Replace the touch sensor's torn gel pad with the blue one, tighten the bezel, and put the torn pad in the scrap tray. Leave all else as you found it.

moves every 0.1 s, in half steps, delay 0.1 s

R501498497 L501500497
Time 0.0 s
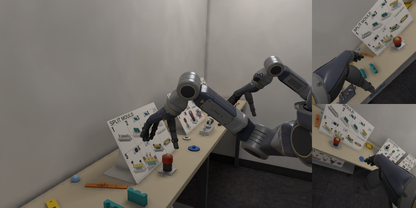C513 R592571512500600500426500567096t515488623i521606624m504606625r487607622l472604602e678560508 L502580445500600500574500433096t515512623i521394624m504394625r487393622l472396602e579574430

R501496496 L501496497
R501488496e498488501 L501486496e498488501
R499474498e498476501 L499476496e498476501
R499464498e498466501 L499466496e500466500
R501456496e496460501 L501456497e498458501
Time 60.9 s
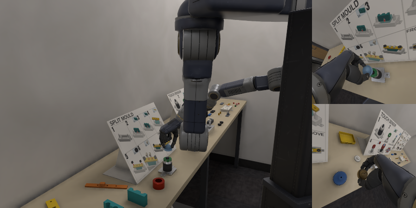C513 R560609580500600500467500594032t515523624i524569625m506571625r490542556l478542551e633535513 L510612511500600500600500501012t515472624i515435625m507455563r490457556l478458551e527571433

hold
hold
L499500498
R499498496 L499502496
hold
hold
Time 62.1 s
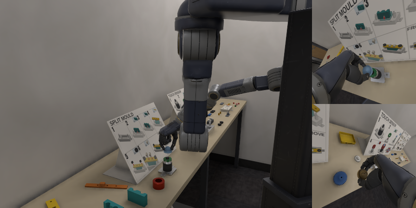C513 R560609580500600500467500594032t515523624i524569625m506571625r490542556l478542551e632535513 L510615510500600500600500501012t515472624i515435625m507455563r490457556l478458551e527571432

L499530498
L501522497
L501514497
L501508497
L499506498
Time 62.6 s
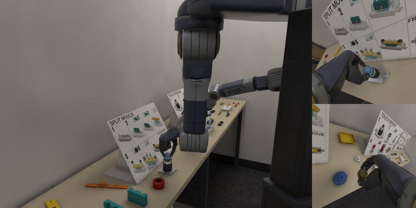C513 R560609580500600500467500594032t515523624i524569625m506571625r490542556l478542551e632535513 L510622510500600500600500501012t515472624i515435625m507455563r490457556l478458551e527571432

L499506498
L499506498
hold
hold
R499500498 Lt500492498i501509498
Rt500516496i499491498r500501499 Lt500501500i500501500
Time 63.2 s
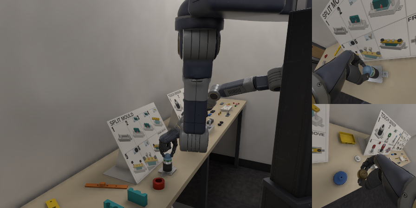C513 R560609580500600500467500594032t515523624i524569625m506571625r490542556l478542551e632535513 L509623510500600500600500501012t515472624i515435625m507455563r490457556l478458551e527571432

Lt500502500i500498500
Lt500503500i500497500
Lt500503500i500496500
Lt500508500i500491500m500501503r500501502l500501501
Lt500509500i500490500m500500506r500503503l501503503
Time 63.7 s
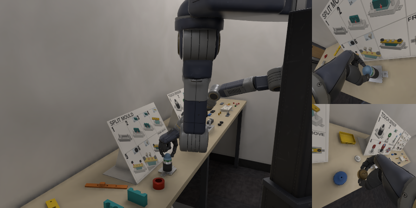C513 R560610580500600500467500594032t514523624i524569625m506571625r490543556l478542551e632536513 L509623510500600500600500501017t515476624i515432625m507455563r490457556l478458551e527571432

Li500491500m500501507r500502506l500501504
Lt500502500i500498500m500500506r500501504l501501503
Lt500499500i500501500m500500505r500500503l500499504
L501484497500492500500r500500502l501501504
L501462496500476500500r500500502l501501504
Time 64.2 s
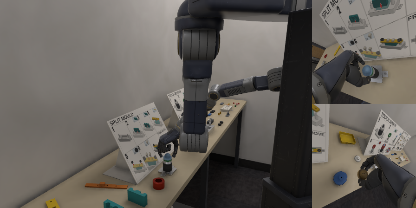C513 R560609580500600500467500594032t514523624i524569625m506571625r490543556l478542551e632535513 L509623510500600500600500502027t515483624i515424625m507456573r490460562l478460556e526571432

L493450481500458500500i500501500m500500501r500500502
Rt502516496 L482454451500440500500r500500502l500500501
L471474421500428500500r500500502
L465500402500422500500
L465530402499424498500
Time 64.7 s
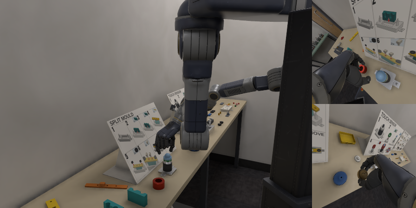C513 R560610580500600500467500594032t514523624i524569625m506571625r490543556l478542551e632535513 L504614496500600501583500556026t515482624i515425625m507456574r490460565l479461559e527571432

L469554414497430499500
L475562430498446501500
L483554449498470501500
L490534467500488500500
L496514484
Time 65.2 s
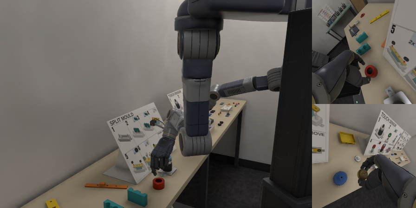C513 R560610580500600500467500594032t514523624i524569625m506571625r490543556l478542551e632535513 L499628479500600500553500585026t515482624i515425625m507456574r490460566l479461559e527572426

Rt503516496i498491498
hold
L499498498
Lt500501500i500498501m500500501
Lt500507502i501491502m499499512
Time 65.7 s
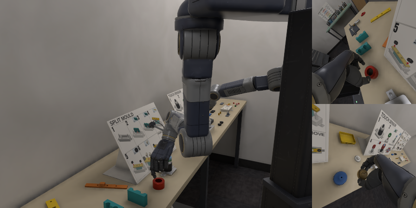C513 R560610580500600500467500594032t516523624i524569625m506570625r490543556l478542551e632535513 L498628479500600500553500585027t515482624i515424625m507456574r490460566l479461559e527572425

Lt500518501i504480501m498486535
Lt501525499i506479499m499463546
Lt501522497i506481498m500443536
Li505488497m502457515
Li503494499m501474502
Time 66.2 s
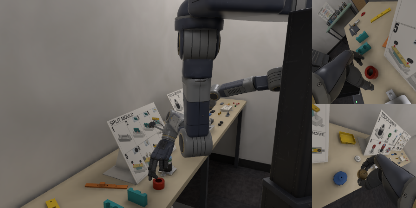C513 R560609580500600500467500594032t516523624i524569625m506570625r490543556l478542551e632535513 L498628479500600500553500585089t515509624i521398625m505411626r490460566l479461559e527572425

Lm501489499
hold
hold
Rt500516496
hold
hold
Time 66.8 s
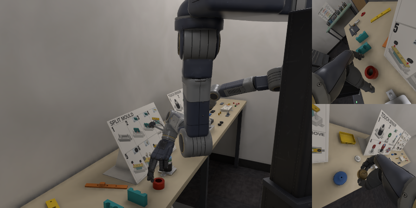C513 R560609580500600500467500594032t516523624i524569625m506570625r490543556l478542551e632535513 L498628479500600500553500585096t515512623i524394624m506394625r490460566l479461559e527572425

hold
hold
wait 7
L501506497t500489501i500508501m500506500
L501512497t500483501i500514501m500513500
L501516497t500484501i500513500m500512500
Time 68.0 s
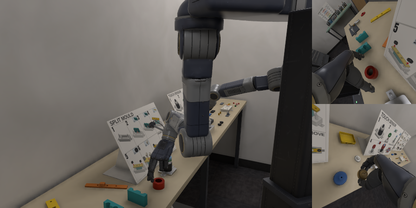C513 R560609580500600500467500594032t515523624i524569625m506570625r490543556l478542551e632535513 L498629479500600500553500585096t515509623i524397625m506395625r490460566l479461559e527572425

L501518496t499494500i500511500m500512500
L501522496t499496500i500505500m500505500
L501522496i500503500m500505500
L499522498t500495500m500501500
L500520500t501491500i500504500m500503500r500500499l500500499
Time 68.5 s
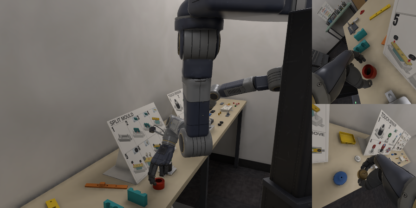C513 R560609580500600500467500594032t515523624i524569625m506570625r490543556l478542551e632535513 L499634478500600500553500585066t515494624i523413625m506411625r490460566l479461559e527572425

L502516499t501500500i500501500r500500501l501500500
L501512497t500503500
L499510498i500498500l500500501
L499508498
hold
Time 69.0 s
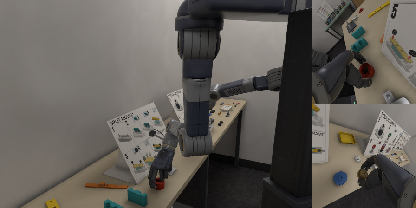C513 R560609580500600500467500594032t515523624i524569625m506570625r490543556l478542551e632535513 L499639478500600500553500585063t515492624i523414625m506414625r490460566l479461560e527572426

hold
hold
Lt500494500i500505500m500505500
hold
Li500505500m500505500
Lt500496500i500505500m500505500
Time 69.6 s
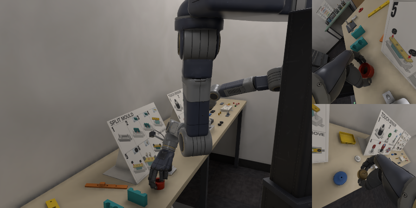C513 R560609580500600500467500594032t515523624i524569625m506570625r490543556l478542551e632535513 L498639478500600500553500585055t515488624i523418625m506418625r490460567l479461560e527572426

Lt500496500i500505500m500505500
Lt500496500i500505500m500505500
Lt500501500i500505500m500502500
Lt500493499i500503499m500503499r500500499l500500499
Lt502476495i499509498m500510497r500500497l501500498
Lt503462490i499516497m499516495l501500497
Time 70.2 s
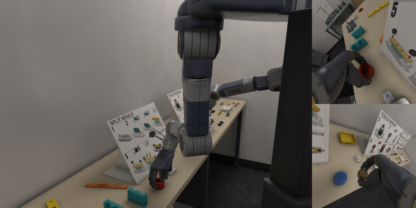C513 R560609580500600500467500594032t515523624i524569625m506570625r490543556l478542551e632535513 L498639478500600500553500585047t515486624i524424625m506423625r490460566l478461559e527572426

L502488499t503461488i498518496m499518494r500500497
L502468499t503461488i498521496m500520494r500500497l501500497
L502444506500506500500t503461487i498521495m500521493r500500497
L507424519500514500500r500500497l500500498
L514420533500518500500m499520494r500500497l500500498
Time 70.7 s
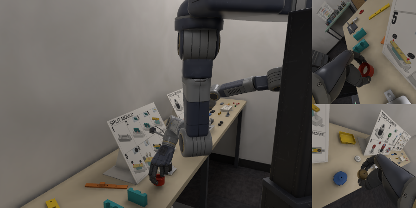C513 R560609580500600500467500594032t515523624i524569625m506570625r490543556l478542551e632535513 L499630480500600500556500583044t515483624i524424625m506424625r491460561l480461555e527572426

L518428549500522500500e516496539
L519436559498524501500r499499497l500499498e535492551
L527442569498526501500e543486559
L532452578500528500500e536480564
L533472584500528500500r500499499l500499499e525478563
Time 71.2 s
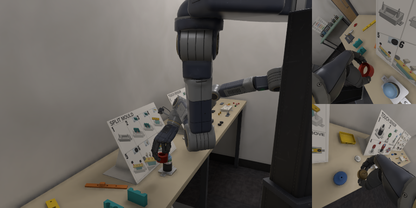C513 R560610580500600500467500594032t515523624i524569625m506570625r490543556l478542551e632536513 L504612496500600500573500568044t515483624i524424625m505424625r490460557l479460552e534569439

L529494579501526502500e517478558
L517518553503524501500e509486531
L509532524502518499500r500498499l500499499
L501524504502510499500
L499508498
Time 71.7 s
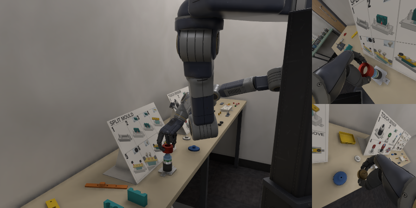C513 R560610580500600500467500594032t515523624i524569625m506570625r490543556l478542551e632536513 L510615511500600500586500552044t515483624i524424625m505424625r490458556l478459551e536567446

hold
hold
L499504498500490500500
L499512498500480500500
L499516498500474500500
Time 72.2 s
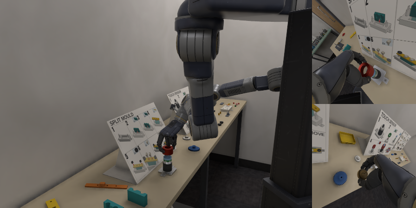C513 R560609580500600500467500594032t515523624i524569625m506570625r490543556l478542551e632536513 L510616511500600500583500555044t515483624i524424625m505424625r490457556l478458551e537566448

L499516498500472500500
L499514498500472500500
L501512497500474500500
L501512497500476500500
L499512496500478500500
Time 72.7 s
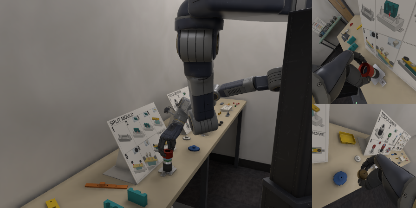C513 R560610580500600500467500594032t515523624i524569625m506570625r490543556l478542551e632536513 L510620511500600500569500573044t515483624i524424625m505424625r490457556l478458551e538563453

L499512498502480499500
L499512498502482499500
L499510498500490500500
L499510496
L499510496
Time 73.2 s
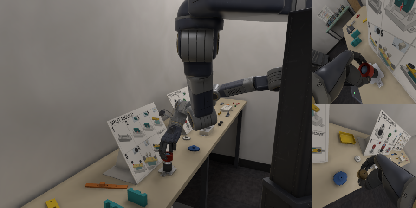C513 R560609580500600500467500594032t515523624i524569625m506570625r490543556l478542551e632536513 L510624511500600500555500583044t515483624i524424625m505424625r490457556l478458551e537560458

L499508498
hold
hold
hold
L499504498500546500500
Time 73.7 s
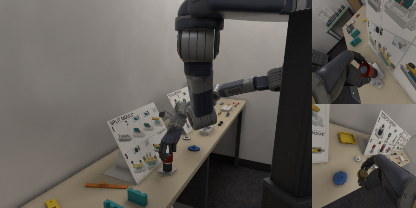C513 R560609579500600500467500594032t515523624i524569625m506570625r490543556l478542551e632535513 L509625511500600500555500583044t515483624i524424625m505424625r490457556l478458551e537560458

L499504498500592500500
L501504496500610500500
L501504496500612500500
L499504496500612500500
L499504498500612500500
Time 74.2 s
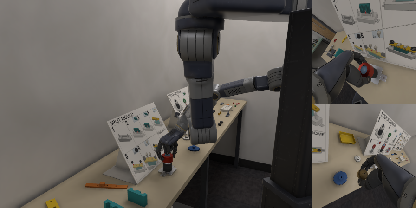C513 R560609579500600500467500594032t515523624i524569625m506570625r490543556l478542551e632536513 L510625511500600500597500524044t515483624i524424625m505424625r490457556l478458551e534570438

L499504496500612500500
L501504496500612500500
L501504496501602502500
L501504496501592502500t504460486i497521495m501520493
L501504496500584500500
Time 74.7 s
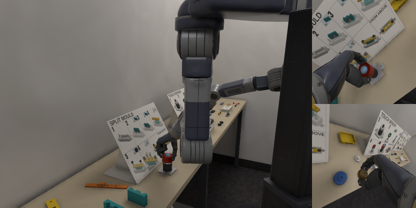C513 R560609579500600500467500594032t515523624i524569625m506570625r490543556l478542551e632535513 L510626511500600500566500425044t515483624i524424625m505424625r490457556l478458551e525572410

L499504496500578500500
L499504496502572499500
L499504496502570499500
L499504496501572502500
L499504496501572502500
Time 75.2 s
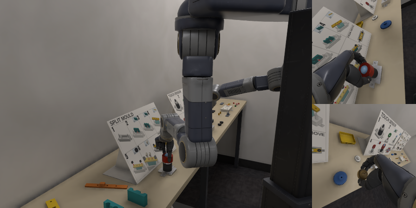C513 R560609580500600500467500594032t515523624i524569625m506570625r490543556l478542551e632535513 L510626511500600500510500400044t516483624i523424625m507424625r490457556l478458551e526572409

L499504496500576500500
L499504496500586500500
L499504498500598500500
L501504497500606500500e496486618
L501504497499610498500t501460487m500519494
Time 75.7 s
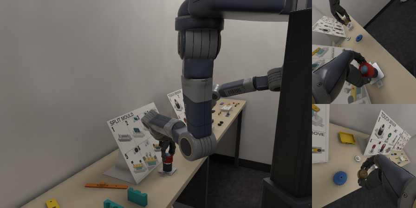C513 R560609579500600500467500594032t515523624i524569625m506570625r490543556l478542551e632535513 L510626511499600500438499422044t517483624i523424625m507424625r490457556l478458551e528572426

L501504497499612498500
L499502498500612500500
L499502496500612500500
L499502498500614500500
L499502498500614500500
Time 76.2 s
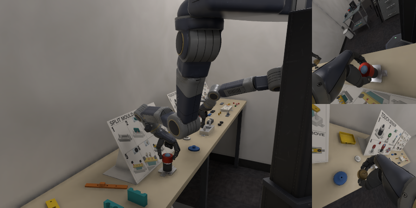C513 R560609580500600500467500594032t515523624i524569625m506570625r490543556l478542551e632536513 L510626511500600500401500512044t517483624i523424625m507424625r490457556l478458551e520564453

L499502498500606500500
L499502496500570500500
L499502498500528500500
L499502498
hold
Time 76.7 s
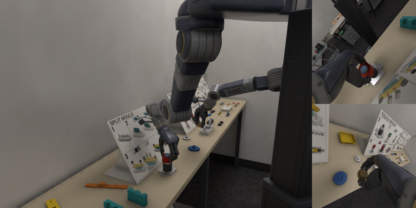C513 R560609580500600500467500594032t515523624i524569625m506570625r490543556l478542551e632536513 L510626511500600500434500575044t516483624i524424625m507424625r490457556l478458551e515557464

Lt500468491i498517497m499516496
Lt500487498i499507499m500506499
Lt500501500i500499500m500499500
Lt501502500i500498500m501498500
Lt500503500i500497500m500498500
Lt500504500i500497500m500497500
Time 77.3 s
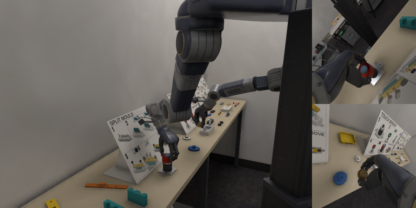C513 R560609580500600500467500594032t515523624i524569625m506570625r490543556l478542551e632536513 L509626511500600500434500575048t516485624i524422625m507422625r490457556l478458551e515557464

Lt500508500i500492500m500492500r500502503l500501501
Lt500505500i500494500m500493500r500502506l501502505
Lt499502500i500498500m500498500r500501504l500501504
Lt499499500r500500503l501502504
L501498497500496500500r500500502l501502503
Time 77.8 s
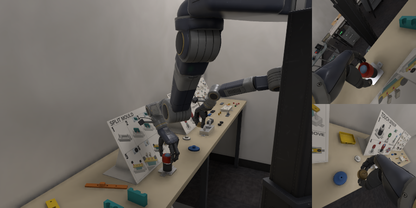C513 R560609580500600500467500594032t515523624i524569625m506570625r490543556l478542551e633536513 L509626511500600500435500576062t516492624i524415625m507414625r490459561l478460555e515557464

L501500497500458500500i500501500l501501503
L501500497500416500500r500500502
L501498496500394500500r500500502
L499498496500390500500l500500501e533540439
L501498496502390499500r500500502l500500501
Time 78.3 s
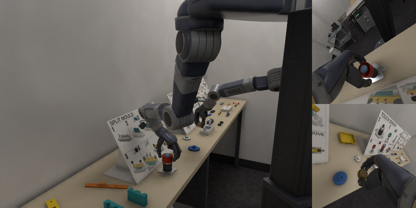C513 R560610580500600500467500594032t515523624i524569625m506570625r490543556l478542551e633536513 L510626511500600500403500523060t515491624i524416625m507416626r490459564l479461558e519564453

L501498497500390500500l500500501
L501498497500390500500r500501501
L501500497500392500500
L501500497502396499500
L501500497502402499500
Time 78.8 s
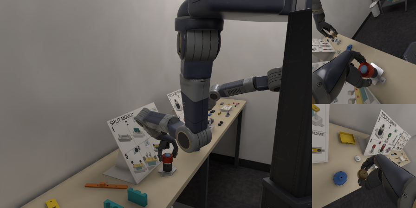C513 R560609580500600500467500594032t515523624i524569625m506570625r490543556l478542551e632536513 L509626510500600499431499428060t515491624i524416625m507416626r490460566l479461559e528572426

L501500497500412500500
L504500499501422502500
L504500501501428502500
L504500501502430499500
L504498501502430499500
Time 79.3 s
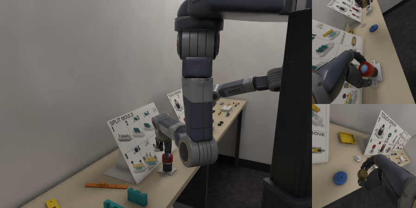C513 R560609580500600500467500594032t515523624i524569625m506570625r490543556l478542551e632536513 L509626510500600499501499400060t515491624i524416625m507416626r490460566l479461559e525572408

L504498499500430500500
L502498499500428500500
L502500499500422500500
L500498500500416500500
L499498498501408502500
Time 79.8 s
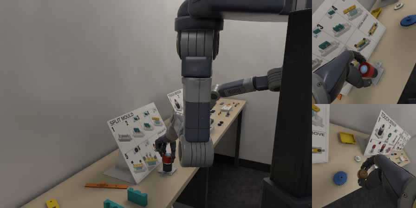C513 R560609580500600500467500594032t515523624i524569625m506570625r490543556l478542551e632536513 L510626510501600500565499424060t515491624i524416625m507416626r490460566l479461559e525573412

L499500498500396500500
L499500498500390500500
L500498500498390501500e546484609
L501498497497388499500
L503498497499388498500
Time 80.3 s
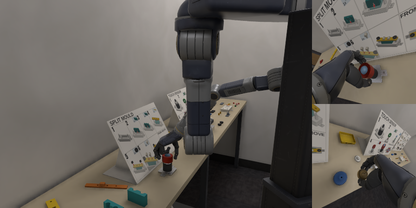C513 R560609580500600500467500594032t515523624i524569625m506570625r490543556l478542551e632536513 L509626511500600501600500501060t515491624i524416625m507416626r490460566l479461559e531572431

L501498496499388498500
L501498497499390498500
L501498497497424499500
L501498497497468499500
hold
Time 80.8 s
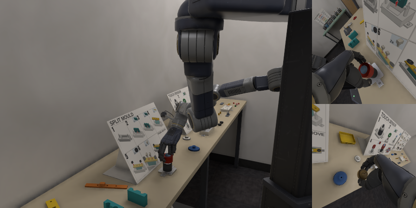C513 R560610580500600500467500594032t515523624i524569625m506570625r490543556l478542551e633536513 L509626511500600500556500583060t515491624i524416625m507416626r490460566l479461559e537560458

hold
Lt500498500i500502500m499502500
Lt500495500i500505500m499505500
Lt500495500i500505500m500505500
Lt500495500i500505500m500505500
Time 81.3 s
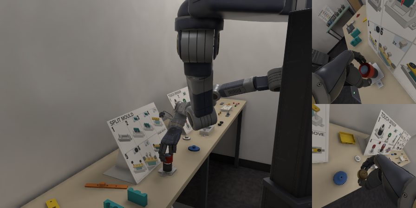C513 R560609580500600500467500594032t515523624i524569625m506570625r490543556l478542551e632536513 L510626511500600500555500583053t515488624i524419625m506419626r490460566l479461559e537560458

Lt500496500i500505500m500505500
Lt500496500i500505500m500505500
Lt501491499m500505498
Lt502476495i499511498m500511496r500499498l500499498
Lt503462489i498518496m499517494r500500497l501500497
L499498498500532500500t503461488i498519495m499518494l501500497
L499498496502578499500t504460487i498522495m500520494r500500497l501499497
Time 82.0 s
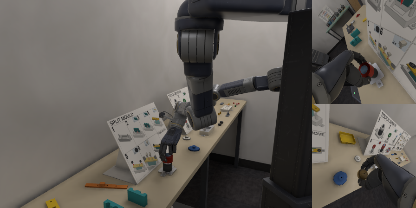C513 R560610580500600500467500594032t515523624i524569625m506570625r490543556l478542551e632536513 L510626511500600500555500583044t515483624i524424625m506423625r490460564l479461558e537560458

L499498496502604499500r500500497l500500498
L499498496501610502500m500520494l500500498
L499498498501610502500i497521495r500500497l500500498
L499500498500610500500
L499500498500610500500
